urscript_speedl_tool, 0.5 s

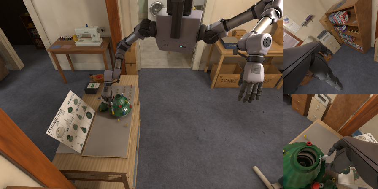R -304 966 968, 0 100 0, -18 0 -98, 13, tips 15 27 124, 22 67 126, 5 44 74, -11 41 65, -27 38 59. L 454 530 576, 0 100 0, 32 0 95, 96, tips 15 12 123, 26 -105 124, 5 -106 125, -16 -106 122, -40 -102 103. Base. Camera 1996, -2 68 73, 100 4 0

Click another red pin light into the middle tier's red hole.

speedl(in_tool([-0.083, -0.101, 0.007, 0.01, 0.01, -0.57]), a=5) # right
rq_move(220) # right
set_thumb([0.000, 0.000, 0.000]) # right
set_index([0.000, 0.000, 0.000]) # right
set_middle([0.000, 0.000, 0.000]) # right
set_ring([0.000, 0.000, 0.000]) # right
set_little([0.000, 0.000, 0.000]) # right
speedl(in_tool([0.000, 0.000, 0.000, 0.00, 0.00, 0.00]), a=5) # left
rq_move(0) # left
set_thumb([0.000, 0.000, 0.000]) # left
set_index([0.000, 0.000, 0.000]) # left
set_middle([0.000, 0.000, 0.000]) # left
set_ring([0.000, 0.000, 0.000]) # left
set_little([0.000, 0.000, 0.000]) # left
set_base([0.000, 0.000, 0.000])
